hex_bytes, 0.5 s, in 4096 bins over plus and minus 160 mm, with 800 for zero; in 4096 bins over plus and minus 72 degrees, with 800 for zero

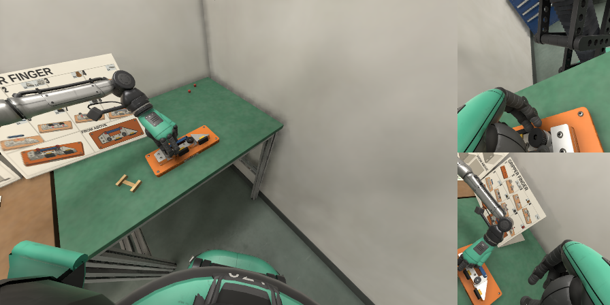R -43 26 384, 0 100 0, -91 0 42, 8, tips 15 31 125, 15 63 125, 6 43 74, -10 40 66, -21 39 59. L -217 398 332, -1 100 -1, -83 0 56, 26, tips 18 -27 123, 23 -67 124, 6 -68 125, -10 -43 57, -22 -41 52. Base. Camera 453, -1 78 63, 100 2 0

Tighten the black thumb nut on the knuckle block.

800800800800800800ECF8008008008008008008008008008008008008008008007FC7FC8157FB7FC7B9D1F7EF7BB80680D83380E806820806801817852807816845800800800
